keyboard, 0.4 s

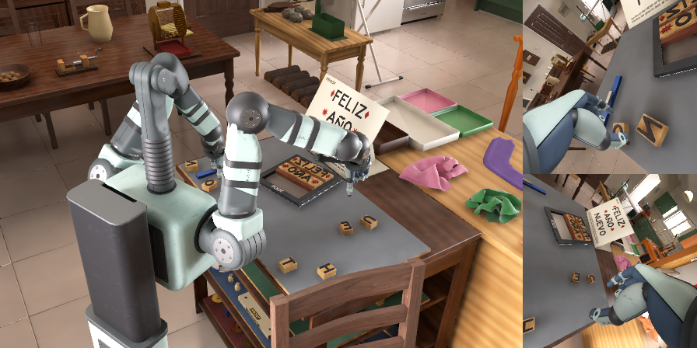R 241 831 1195, 0 100 0, 38 0 92, 30, tips 12 10 105, 13 68 105, 6 36 62, -8 34 55. L -133 1017 1545, 0 100 0, 2 0 -100, 26, tips 12 -13 105, 13 -66 106, 5 -36 62, -9 -34 55. Base. Camera 1108, 0 55 83, 100 0 0

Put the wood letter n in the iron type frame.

L> d19 f17 s16 q14 z10 thumb 0 7 0 index 0 -7 0
